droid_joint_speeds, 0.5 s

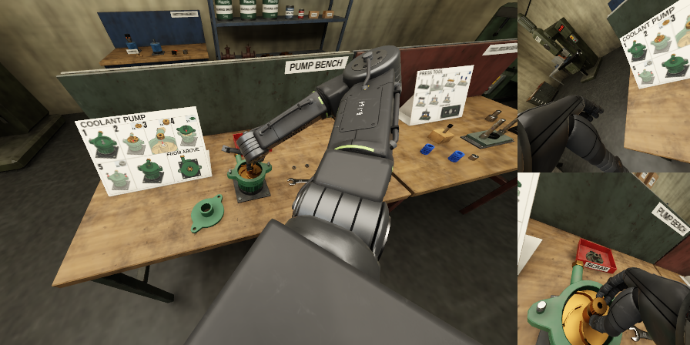R joints -13 107 -15 133 44 -73 137, 384 -430 135, 16 6 -98, 32 -95 0, 23, tips 13 19 104, 20 55 106, 5 54 105, -8 34 48, -19 34 43. L joints 104 37 -91 105 68 -81 69, 559 102 305, 0 0 -100, -100 0 0, 81, tips 13 10 103, 18 -89 104, 3 -90 105, -11 -90 102, -24 -88 86. Torso joints 749. Base. Head -56 48. Camera 98 -67 598, 38 -56 -74, -83 -56 0

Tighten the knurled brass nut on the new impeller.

[0.31, 0.49, -0.74, -0.13, -0.60, 1.54, -0.89, 0.51, 0.000, -0.010, 0.000, 0.000, 0.021, 0.000, 0.000, 0.026, 0.000, 0.000, -0.001, 0.007, 0.002, -0.002, 0.009, 0.01, 0.00, 0.00, -0.01, 0.01, 0.00, -0.01, 0.00, 0.000, 0.000, 0.000, 0.000, 0.000, 0.000, 0.000, 0.000, 0.000, 0.000, 0.000, 0.000, 0.000, 0.000, 0.000, -0.004, 0.000, 0.000, 0.000, 0.00, 0.00]
